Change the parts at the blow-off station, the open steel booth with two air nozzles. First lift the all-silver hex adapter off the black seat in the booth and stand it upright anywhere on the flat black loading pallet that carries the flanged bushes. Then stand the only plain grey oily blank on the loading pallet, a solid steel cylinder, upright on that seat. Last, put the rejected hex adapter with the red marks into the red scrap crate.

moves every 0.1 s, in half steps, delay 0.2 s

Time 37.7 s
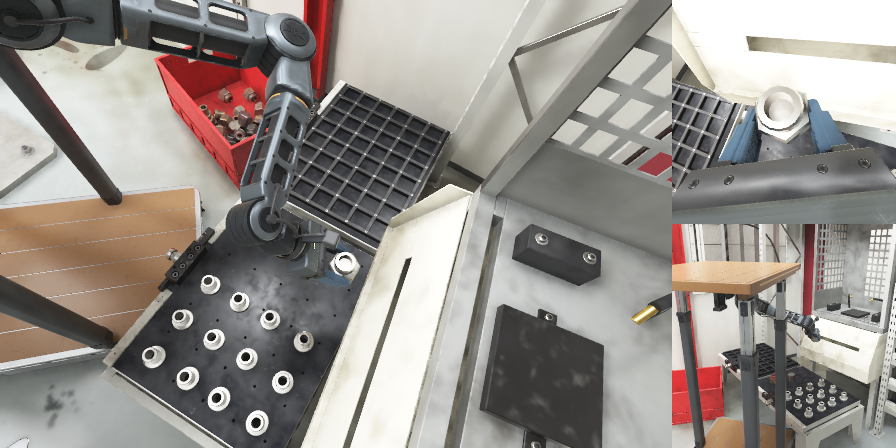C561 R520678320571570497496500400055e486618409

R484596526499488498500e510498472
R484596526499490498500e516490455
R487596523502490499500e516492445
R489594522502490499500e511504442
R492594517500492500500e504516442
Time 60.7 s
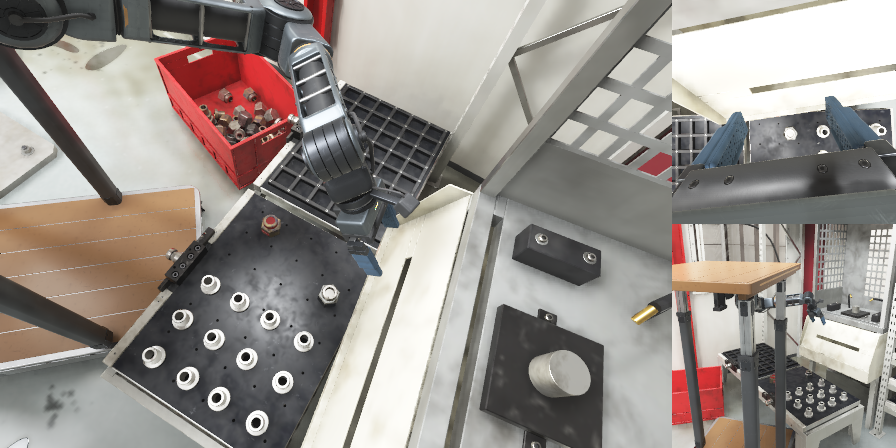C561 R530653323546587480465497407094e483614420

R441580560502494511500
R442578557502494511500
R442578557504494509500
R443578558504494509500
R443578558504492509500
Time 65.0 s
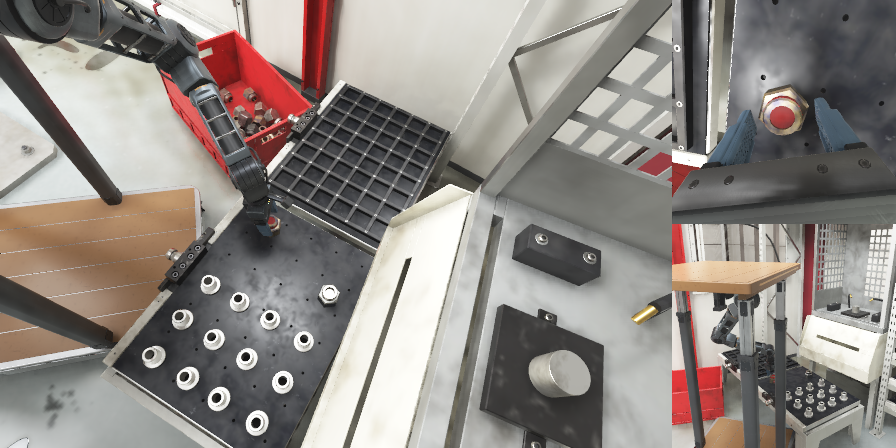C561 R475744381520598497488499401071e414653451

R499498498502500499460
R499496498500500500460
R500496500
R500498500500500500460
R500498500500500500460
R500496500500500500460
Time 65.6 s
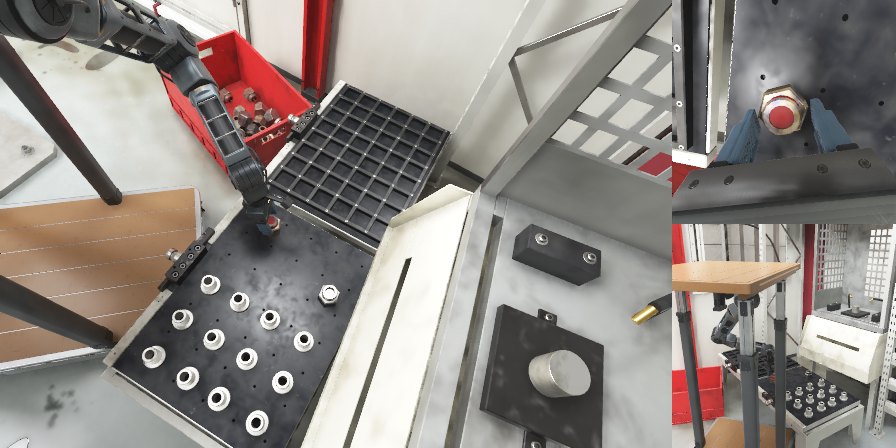C561 R475744381520598497488500401048e414653450

R499496498500500500490
R499492498500500500490
R499482498500500500490
R499464498
R497446499
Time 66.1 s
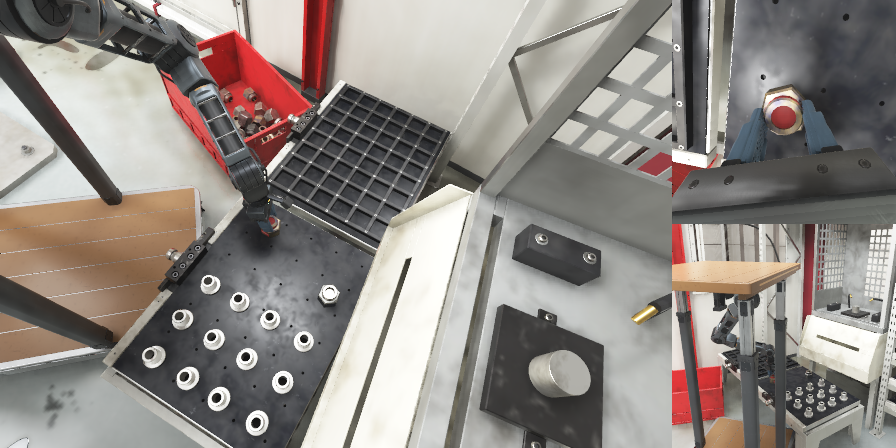C561 R475743381520598497488500401043e414653451

R494440499
R496452501
R497470499
hold
R498492501
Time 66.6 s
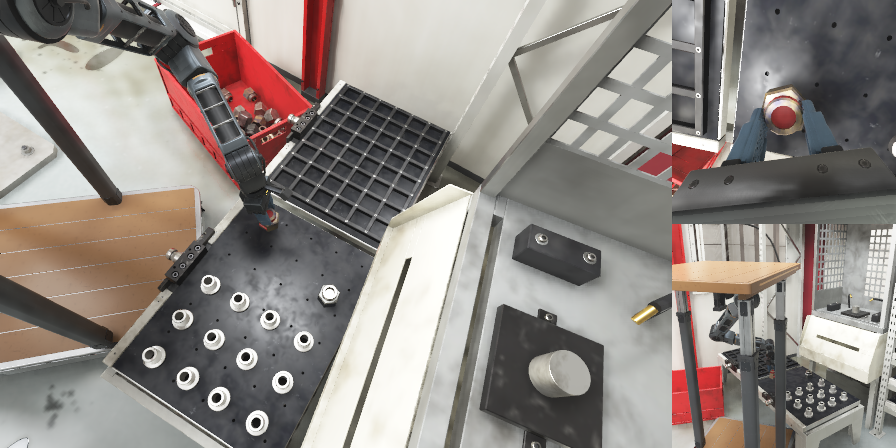C561 R474733381520598497488500401043e414649454

hold
hold
R500480500
R498466504e490496507
R489452522499496498500e455500509
R479446544500490500500e418506508
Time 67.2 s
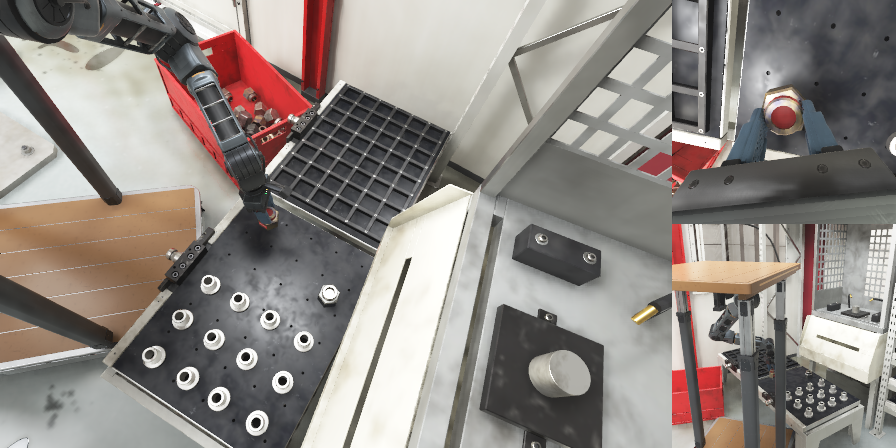C561 R474729382520598497489499401043e413648455

R470458569500484500500e386510500
R465478587500482500500e382502501
R460490598500480500500e400478513
R460492598499478503500e421462523
R458492599499478503500
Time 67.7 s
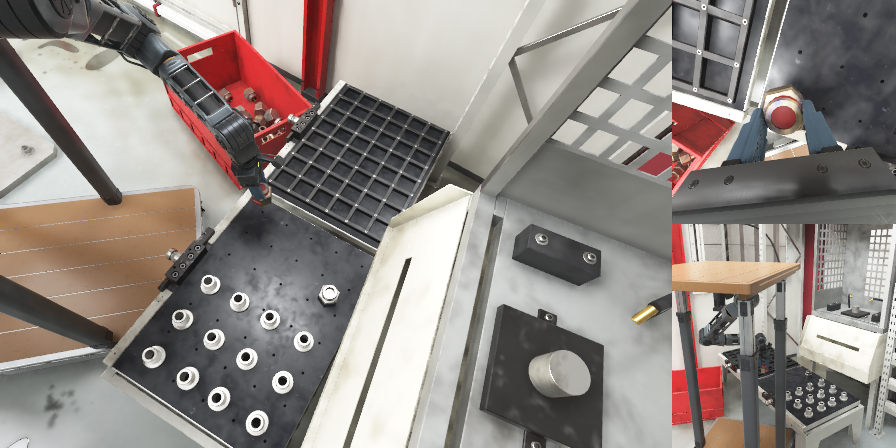C561 R467723401520598500503499400043e387647458

R458492599500480500500
R458492599500480500500
R458492599501478502500
R460492598501478502500
R461492599501478502500
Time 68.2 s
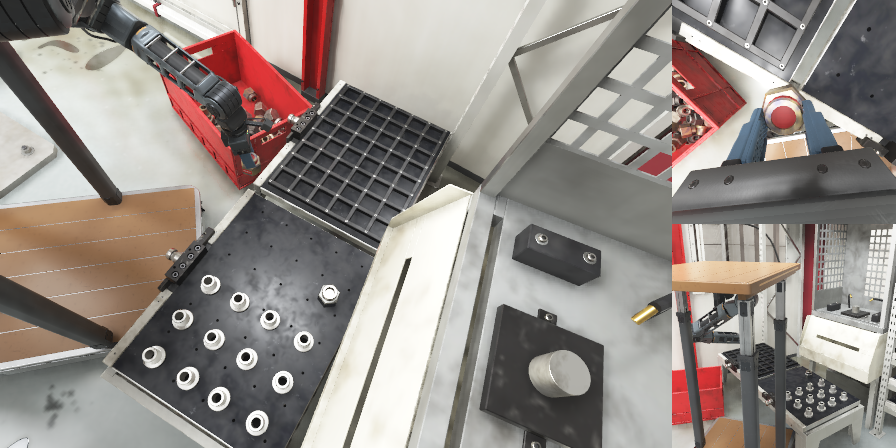C561 R456723428518598503523498403043e368635462

R461494599501478502500
R461498595501480502500
R459502596503478501500
R459506596502478499500
R459512596500478500500
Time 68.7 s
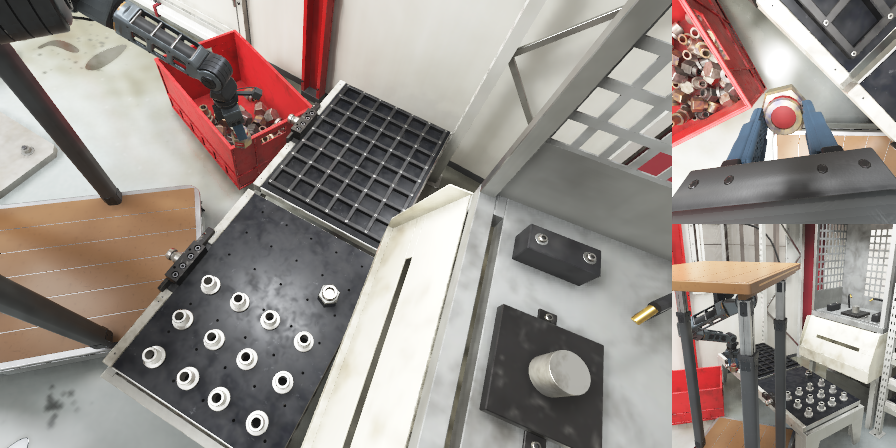C561 R446724455515599506542499409043e357626463

R461514595499478503500
R463518591501478502500
R463522591503478501500
R460528590501478502500
R462530586500480500500
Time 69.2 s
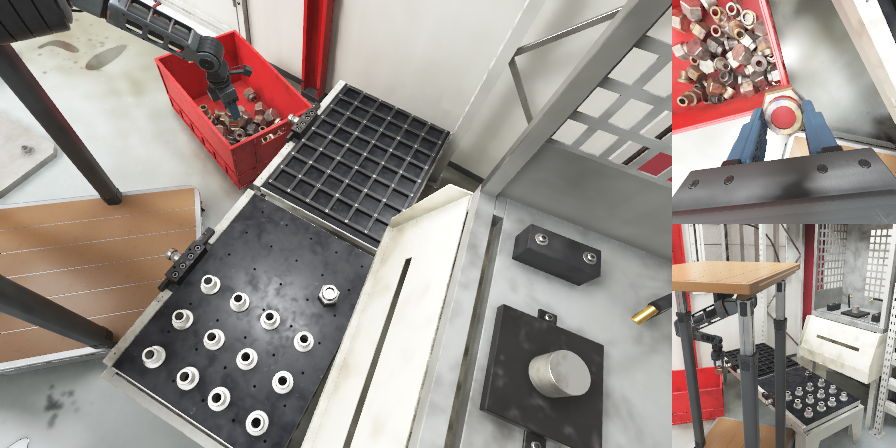C561 R436732481513599509560499420043e354624463

R467530579500480500500
R472528565501484502500
R480518545501488502500
R488508528501492502500
R495498511
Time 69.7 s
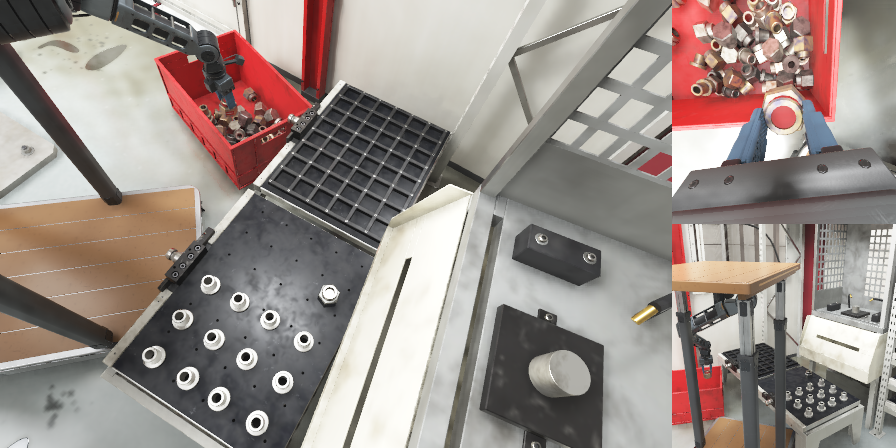C561 R428742501510599510572500431043e358628463

hold
hold
hold
hold
R499500498e495512496
R500512500e495524496
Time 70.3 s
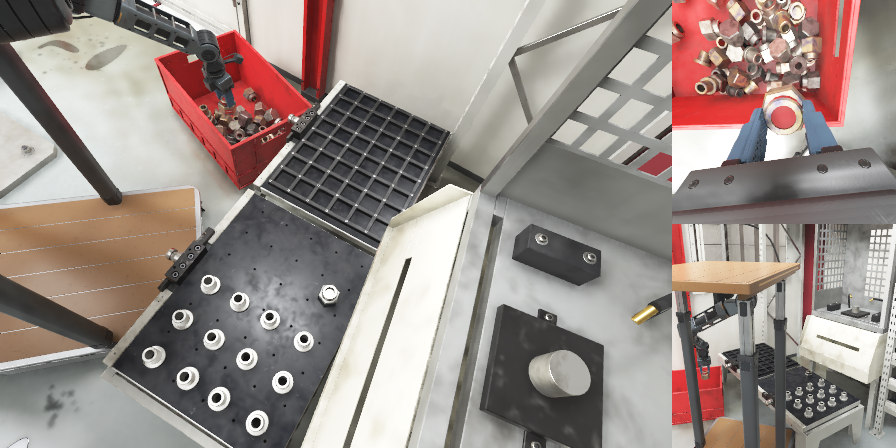C561 R427743502509599511573500432043e359629463

R501526497e497534499
R500536500e500540500
R499546498e503548498
R499542498e502544499
R499534498e498538501
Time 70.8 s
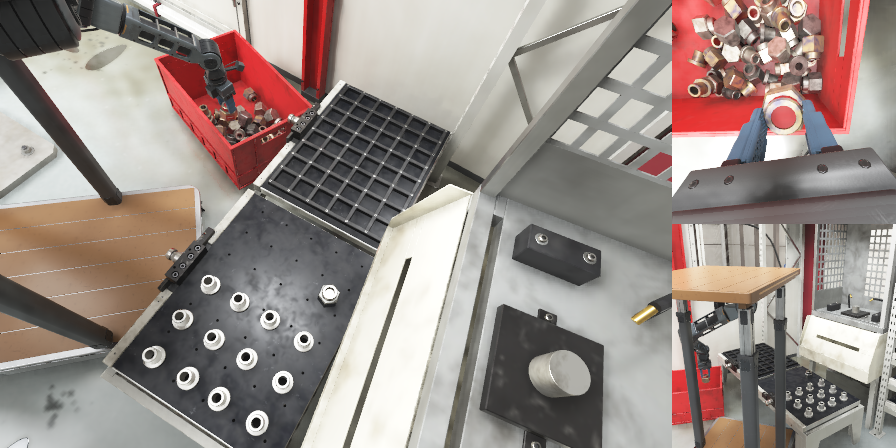C561 R427753502509599511573500432043e359639462

R500530500e496536501
R500532500e497540499
R499532498e497538499
R499530498e498536501
R500530500e497536502
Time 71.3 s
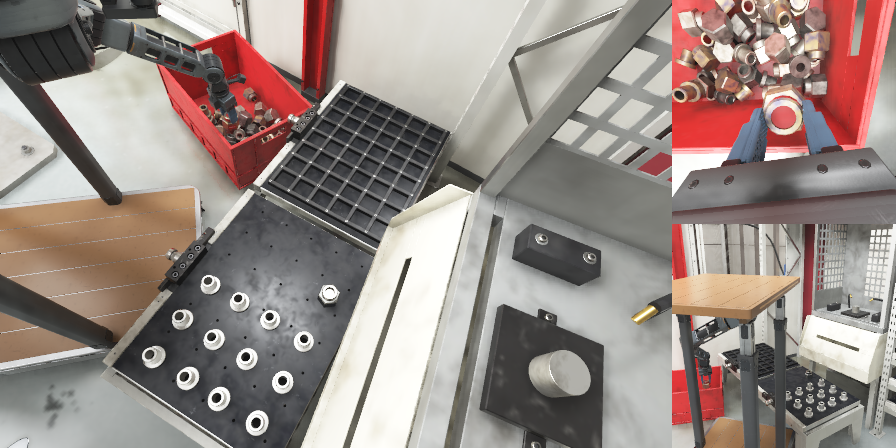C561 R427764502509599511573500432043e359651462

R500530500e497538502
R499526498e494536502
R499516498e492526503
R500502500
hold
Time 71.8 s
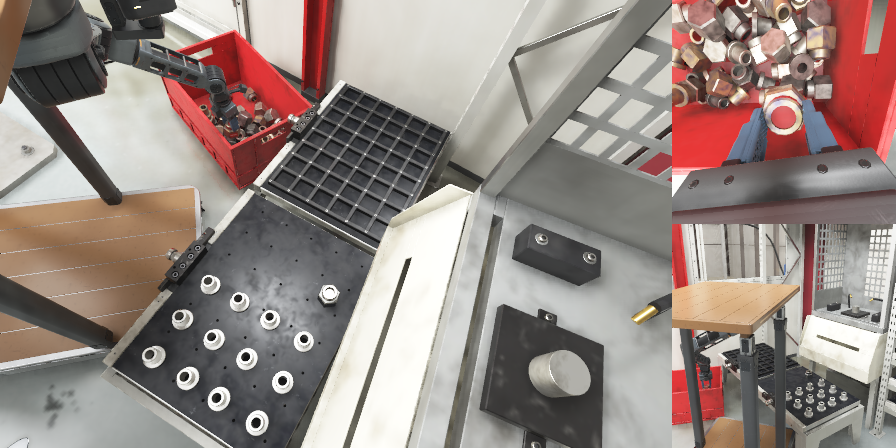C561 R427774502509599511573500432043e358660462

hold
hold
hold
R499502506499502498500
R497514514499504498500
R494534526500506500500
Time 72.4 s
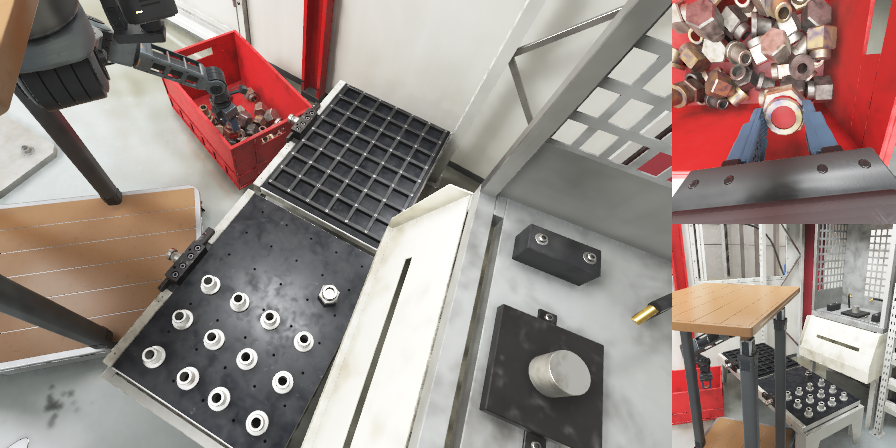C561 R427775503510599510573500431043e359661462

R493552536500510500500
R493564539498510501500
R494568538499510503500
R495558525
R498544511
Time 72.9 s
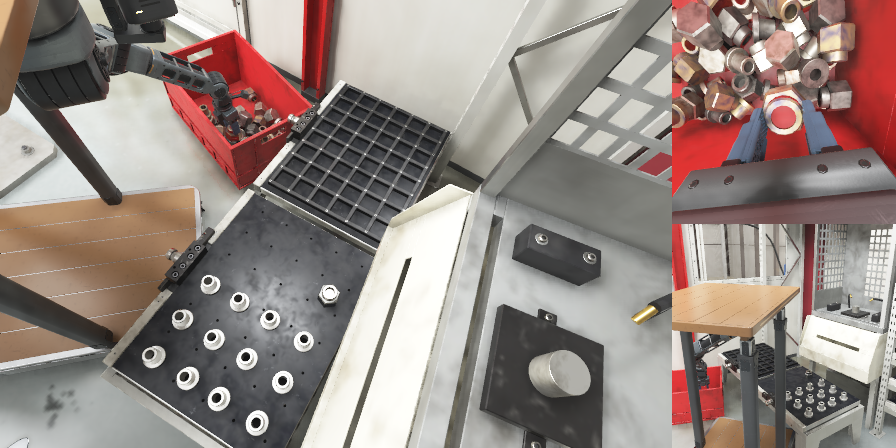C561 R426791512510599508567499426043e373671461

R498532504502502499500
R500526500
R497520499500500500500
R499516498
R502508496
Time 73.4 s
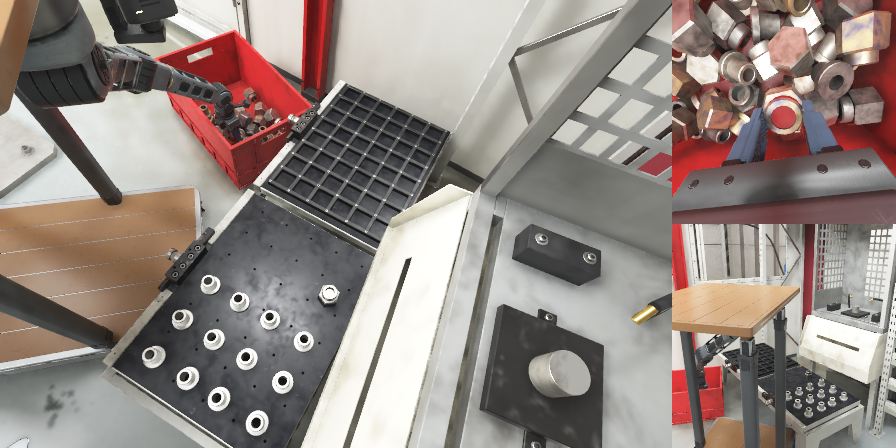C561 R425802513510599508566500425043e384679457

hold
hold
hold
R499496496
R501500494
R501504494
